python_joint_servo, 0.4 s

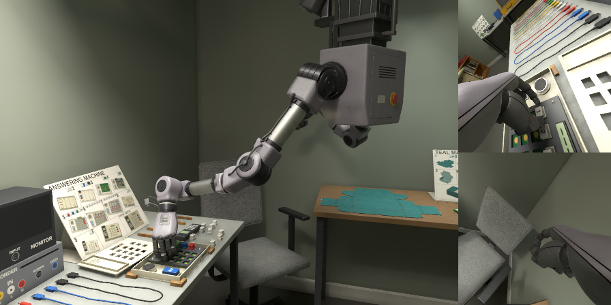R joints 34 28 98 28 -94 4, 592 -425 369, 0 0 -100, 100 0 0, 0, tips 33 78 94, 26 110 121, 5 40 64, -11 37 59, -27 36 54. L joints 14 31 55 6 -90 118, 354 616 41, 6 -14 -99, 68 -72 14, 12, tips 15 -27 124, 22 -66 125, 5 -43 71, -11 -40 64, -27 -38 57. Torso joints 730. Base. Camera -631 1177 543, 75 -65 -14, -66 -75 -1
right.servo_j([0.592, 0.491, 1.719, 0.492, -1.646, 0.071])
right.gripper.move(0.000)
right.move_thumb(0.033, 0.078, 0.094)
right.move_index(0.026, 0.110, 0.121)
right.move_middle(0.005, 0.040, 0.064)
right.move_ring(-0.011, 0.037, 0.059)
right.move_little(-0.027, 0.036, 0.054)
left.servo_j([0.249, 0.537, 0.967, 0.112, -1.579, 2.063])
left.gripper.move(0.012)
left.move_thumb(0.015, -0.027, 0.124)
left.move_index(0.022, -0.066, 0.125)
left.move_middle(0.005, -0.043, 0.071)
left.move_ring(-0.011, -0.040, 0.064)
left.move_little(-0.027, -0.038, 0.057)
torso.move(0.730)
base.move(0.000, 0.000, 0.000)

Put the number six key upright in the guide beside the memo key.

right.move_index(0.027, 0.110, 0.121)
left.servo_j([0.222, 0.562, 1.044, 0.141, -1.633, 2.068])
left.gripper.move(0.013)
left.move_middle(0.005, -0.043, 0.074)
left.move_ring(-0.012, -0.040, 0.065)
left.move_little(-0.027, -0.038, 0.058)
